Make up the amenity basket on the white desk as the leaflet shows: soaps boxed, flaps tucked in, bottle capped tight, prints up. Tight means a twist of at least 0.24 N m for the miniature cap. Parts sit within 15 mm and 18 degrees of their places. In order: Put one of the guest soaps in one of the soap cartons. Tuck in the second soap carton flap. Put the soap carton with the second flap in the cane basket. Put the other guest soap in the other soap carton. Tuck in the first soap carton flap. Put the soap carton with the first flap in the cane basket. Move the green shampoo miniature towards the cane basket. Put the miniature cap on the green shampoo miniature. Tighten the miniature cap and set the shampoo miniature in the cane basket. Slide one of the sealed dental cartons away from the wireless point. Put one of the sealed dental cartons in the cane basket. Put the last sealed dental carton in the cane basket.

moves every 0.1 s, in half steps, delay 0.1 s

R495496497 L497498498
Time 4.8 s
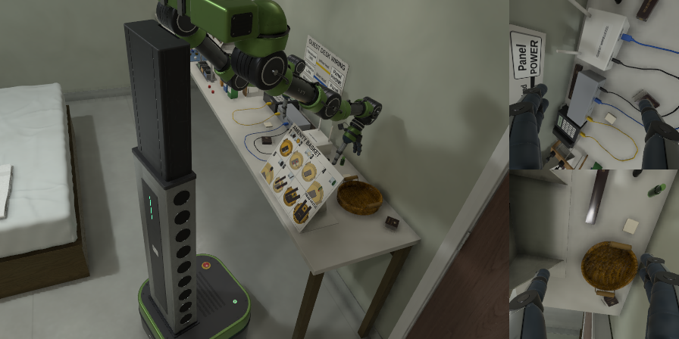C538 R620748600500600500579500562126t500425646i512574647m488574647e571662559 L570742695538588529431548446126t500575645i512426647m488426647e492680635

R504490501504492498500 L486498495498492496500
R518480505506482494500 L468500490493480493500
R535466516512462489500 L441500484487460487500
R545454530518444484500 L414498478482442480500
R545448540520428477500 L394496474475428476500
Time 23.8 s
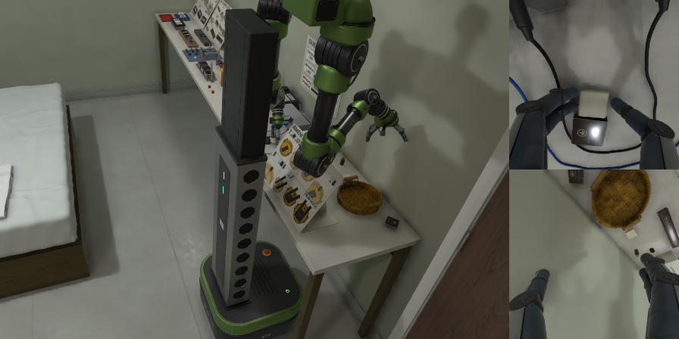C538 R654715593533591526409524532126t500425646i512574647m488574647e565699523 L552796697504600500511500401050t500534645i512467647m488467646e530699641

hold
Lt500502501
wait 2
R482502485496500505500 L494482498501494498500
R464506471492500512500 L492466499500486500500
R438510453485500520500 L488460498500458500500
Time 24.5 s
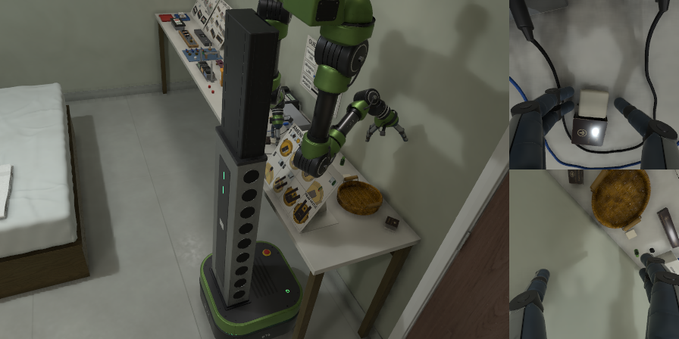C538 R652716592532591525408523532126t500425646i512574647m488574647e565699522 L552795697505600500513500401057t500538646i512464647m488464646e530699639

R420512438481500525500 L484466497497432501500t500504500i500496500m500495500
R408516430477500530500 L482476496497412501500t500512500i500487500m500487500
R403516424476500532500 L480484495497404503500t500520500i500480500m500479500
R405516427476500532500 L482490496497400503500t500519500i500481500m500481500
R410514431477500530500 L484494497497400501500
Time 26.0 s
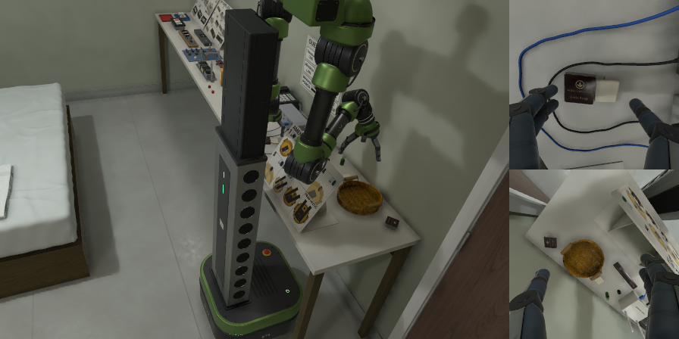C538 R622721569500600500404500529126t500425646i512574647m488574647e556696510 L544789696500600500600500510103t500561646i512440647m488441647e528698615

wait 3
L500500500
hold
hold
L497510501500504500500t500501500i500498500m500498500
L495522502500506500500
L492534504
L493536502
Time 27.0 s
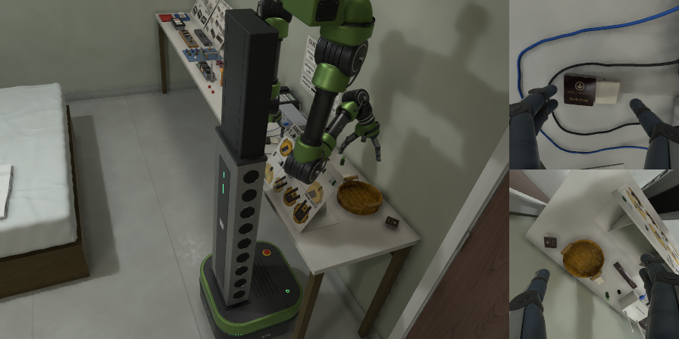C538 R622721569500600500404500529126t500425646i512574647m488574647e556696510 L544790696500600500600500508105t500562646i512439647m488439647e528698617

L496530501
L496522499
hold
hold
hold
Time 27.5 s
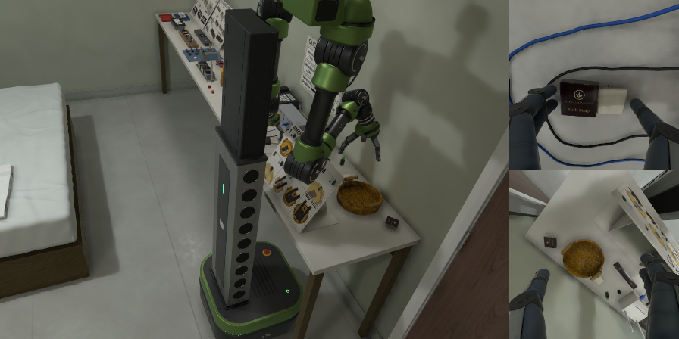C538 R622721569500600500404500529126t500425646i512574647m488574647e556696510 L543796697500600500600500507106t500562646i512439647m488439647e528699620

Lt500497500i500503500m500504500
Lt500496500i500504500m500505500
Li500504500m500505500
Lt500496500i500504500m500505500
Lt500496500i500504500m500505500
Lt500496500i500504500m500505500
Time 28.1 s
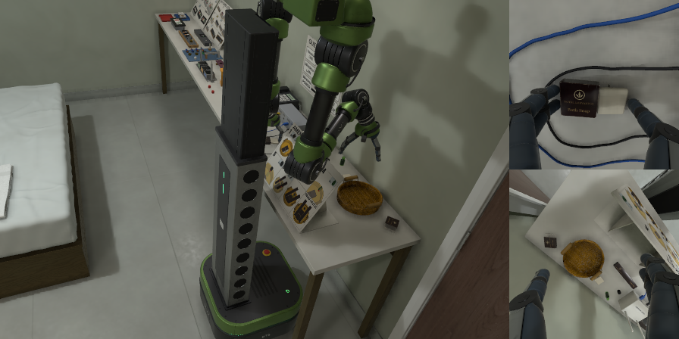C538 R622721569500600500404500529126t500425646i512574647m488574647e556696510 L543796697500600500600500507094t500556646i512444647m488446647e528699620

Lt500496500i500504500m500505500
Lt500496500i500505500m500505500
Lt500496500i500505500m500505500
Lt500496500i500505500m500505500
Lt500496500i500505500m500505500
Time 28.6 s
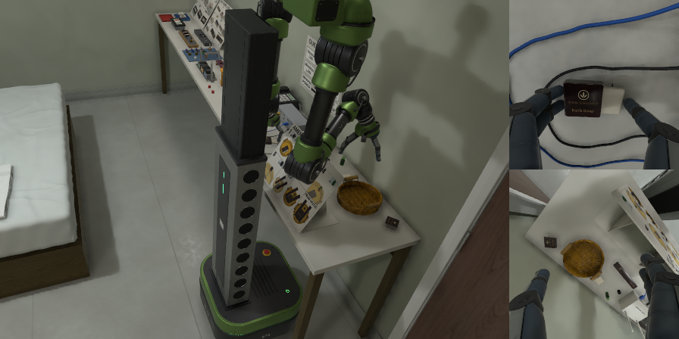C538 R622721569500600500404500529126t500425646i512574647m488574647e556696510 L543796697500600500600500507082t500551646i512451647m488452646e528699620

Lt500496500i500505500m500505500
Lt500496500i500505500m500505500
Lt500496500i500505500m500505500
Lt500496500i500505500m500505500
Lt500495500i500505500m500505500
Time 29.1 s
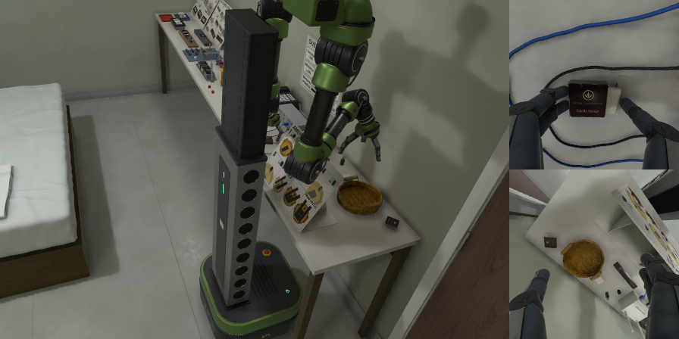C538 R622721569500600500404500529126t500425646i512574647m488574647e556696510 L543796697500600500600500507069t500545646i512458647m488459646e528699620

Lt500495500i500505500m500505500
Lt500495500i500505500m500505500
Lt500495500i500505500m500505500
Lt500495500i500505500m500505500
Lt500495500i500505500m500505500
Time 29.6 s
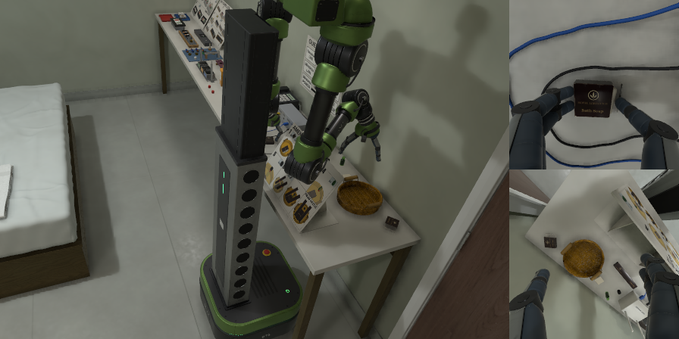C538 R622721569500600500404500529126t500425646i512574647m488574647e556696510 L543796697500600500600500507057t500538646i512464647m488465646e528699620

Lt500495500i500505500m500505500
Lt500495500i500505500m500505500
Lt500498500i500501500m500501500
Lt500495498i500504499m500503499
Lt500490498i500507499m500506499
Lt500488497i500509498m500509498
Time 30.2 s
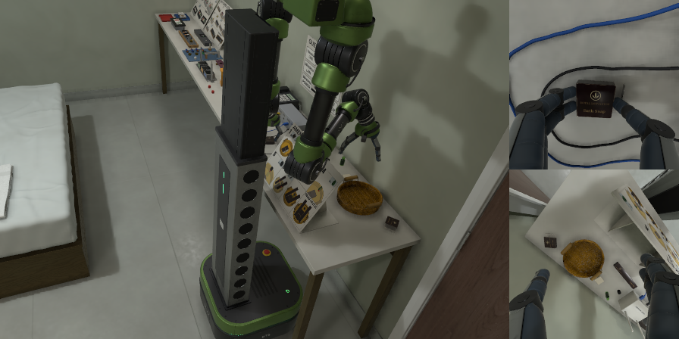C538 R622721569500600500404500529126t500425646i512574647m488574647e556696510 L543796697500600500600500507049t500534645i512468647m488469647e528699620

hold
Lt500489498i500510498m500510498
hold
Lt500490498
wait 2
Lt500495499i500505499m500505499
Lt500499500i500500501m500500501
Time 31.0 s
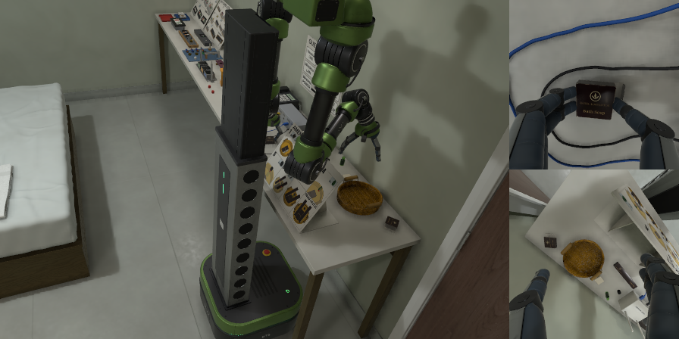C538 R622721569500600500404500529126t500425646i512574647m488574647e556696510 L543796697500600500600500507046t500532645i512469647m488469646e528699620

Lt500501500i500498500m500498500
Lt500503500i500497500m500497500
Lt500504500i500497499m500497499
Lt500508500i500493500m500492500
Lt500512500i500488500m500487500
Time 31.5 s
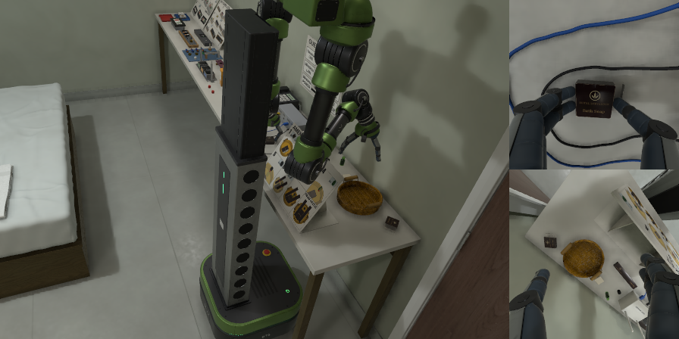C538 R622721569500600500404500529126t500425646i512574647m488574647e556696510 L543796697500600500600500507056t500538645i512464647m488464646e528699620

hold
hold
hold
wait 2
L504500499499500502500
L515502499499500504500
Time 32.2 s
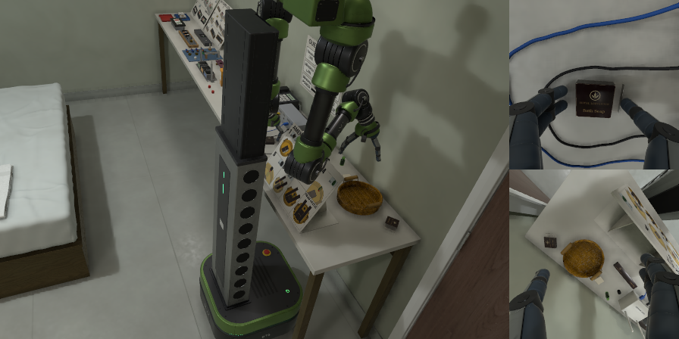C538 R622721569500600500404500529126t500425646i512574647m488574647e556696510 L543796697500600500600500507076t500547645i512454647m488454647e528699620

L519504500501500504500t500500501
L513506500
L506506500
L501504498500500500500
hold
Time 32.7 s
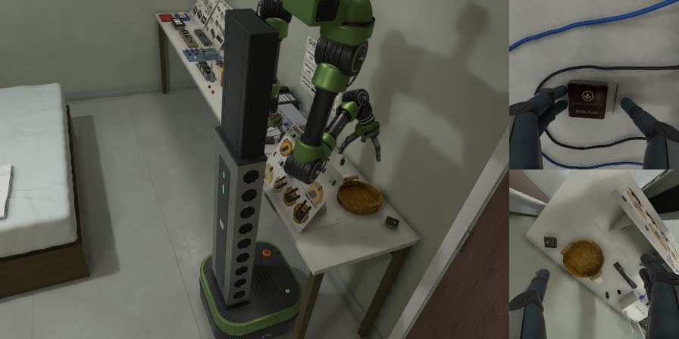C538 R622721569500600500404500529126t500425646i512574647m488574647e556696510 L546797697498600500600502507076t500547646i512454647m488454647e527699620

hold
Lt500497500i500504500m500504500
Lt500496500m500505500
Lt500496500i500505500m500505500
Lt500495500i500505500m500505500
Lt500495500i500505500m500505500
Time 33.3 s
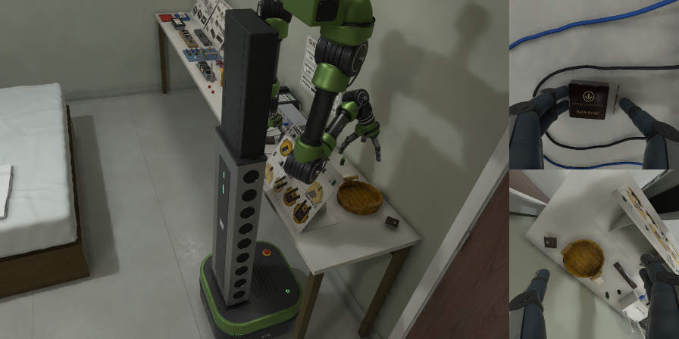C538 R622721569500600500404500529126t500425646i512574647m488574647e556696510 L546797697498600500600502507069t500545646i512459647m488459647e527699620

Lt500495500i500505500m500505500
L498502499t500495500i500505500m500505500
Lt500495500i500505500m500505500
Lt500495500i500505500m500505500
L498498499t500495500i500500499m500499500
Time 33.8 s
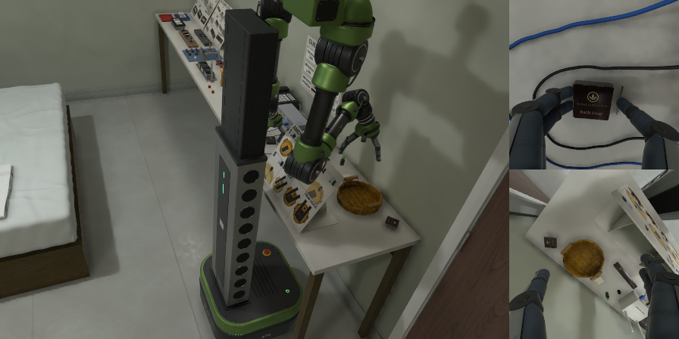C538 R622721569500600500404500529126t500425646i512574647m488574647e556696510 L546797697498600500600502507059t500541646i512464647m488464647e527699620

L498494499t500495500i500499500m500499500
L498490499t500495500
L500488500t500495500i500499500
L501490498t500499500i500502500m500501500
Lt500498499i500504499m500503499
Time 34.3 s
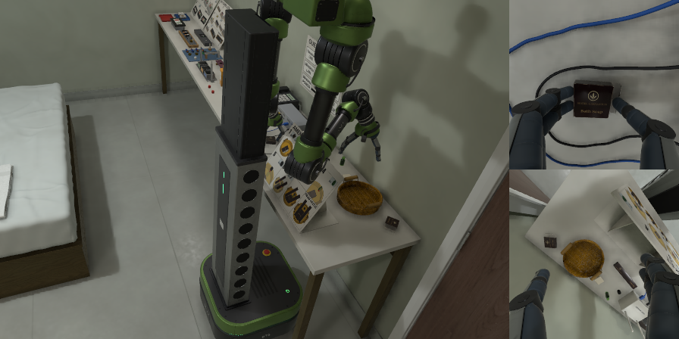C538 R622721569500600500404500529126t500425646i512574647m488574647e556696510 L546796697498600500600502507054t500535646i512464647m488464647e527699620

hold
L498498499t500497500m500504500
Lt500497500
Li500502500
Lm500502500
